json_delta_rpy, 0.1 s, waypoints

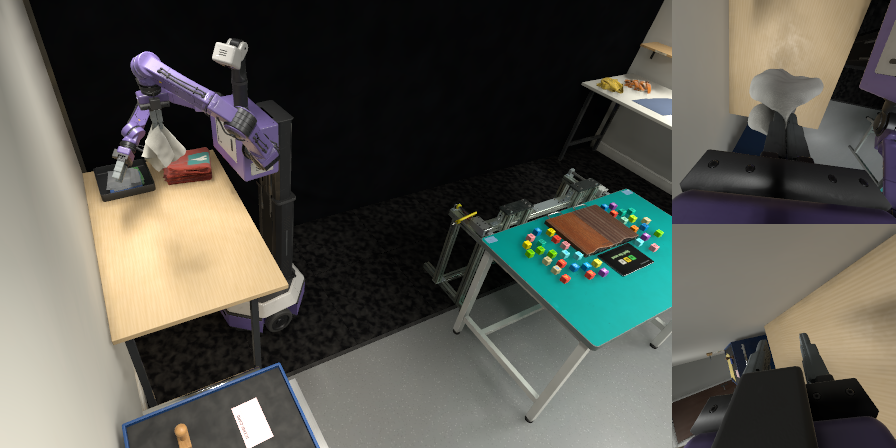R 577 -102 1073, 59 56 -58, -20 -60 -77, 44. L 437 152 1408, 0 1 -100, -99 11 0, 6. Base. Camera 795 1629 2219, -48 -59 -65, -81 57 8

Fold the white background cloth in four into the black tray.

{"right": {"position": {"x": -32.9, "y": 45.0, "z": -7.6}, "rotation": {"roll": -14.0, "pitch": -28.7, "yaw": 31.2}}, "left": {"position": {"x": -0.2, "y": -0.1, "z": 0.3}, "grip": 0.00}, "base": {"forward": 0.8, "left": 0.0, "turn_left": 0.0}}
